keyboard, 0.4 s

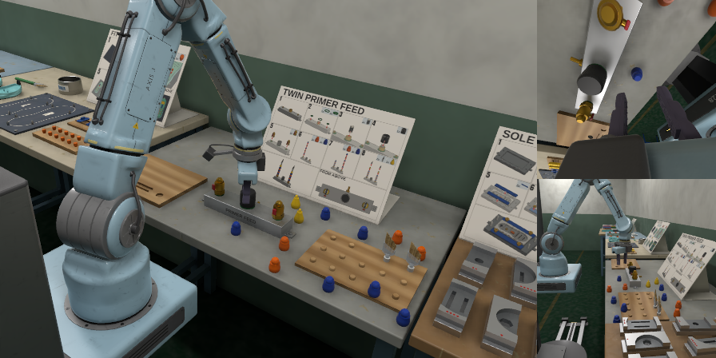R -19 545 956, 0 100 0, 8 0 -100, 38. Base. Camera 662, 3 47 88, 100 -7 0

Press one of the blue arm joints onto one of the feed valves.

> a13 f3 s3 q16
